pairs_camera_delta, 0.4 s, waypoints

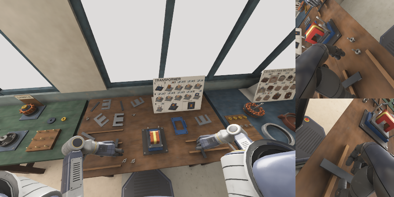R 360 336 660, 0 65 76, -99 9 -8, 17, tips 17 24 107, 17 70 108, 6 44 74, -10 40 66, -21 39 59. L -218 337 604, 0 56 83, -100 1 -1, 96, tips 15 12 123, 23 -106 124, 6 -106 125, -10 -40 66, -21 -39 60. Base. Camera 1541, 0 -65 -76

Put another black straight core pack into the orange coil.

R: position x=+6 y=+10 z=-48 rotation rx=-1.5 ry=+0.1 rz=-0.7 grip=-1 thumb thumb_x=+0 thumb_y=+0 thumb_z=+0 index index_x=+0 index_y=+0 index_z=+0 middle middle_x=+0 middle_y=+0 middle_z=+0 ring ring_x=+0 ring_y=+0 ring_z=-1 little little_x=+0 little_y=+0 little_z=+0 | L: position x=+0 y=+0 z=+0 grip=-1 thumb thumb_x=+0 thumb_y=+0 thumb_z=+0 index index_x=-1 index_y=+0 index_z=+1 middle middle_x=+0 middle_y=+0 middle_z=+0 ring ring_x=+0 ring_y=+0 ring_z=+0 little little_x=+0 little_y=+0 little_z=+0 | base forward=+0 left=+0 turn_left=+0.0
